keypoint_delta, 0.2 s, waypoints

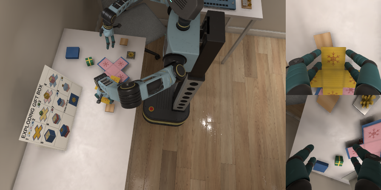R -212 1188 858, -18 98 -6, 47 3 -88, 94, tips 19 -55 131, 19 55 131, -19 55 131, -19 -55 131. L -200 1253 472, -3 100 -7, -94 -1 33, 59, tips 19 37 131, 19 -37 131, -19 -38 131, -19 38 131. Base. Camera 2118, 2 93 37, 100 -2 0

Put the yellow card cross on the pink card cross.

R500500500498500504502500496t499500500i500501500r500500500 L499499529495499505500499491i500500500m500502500r500498500 B500500500
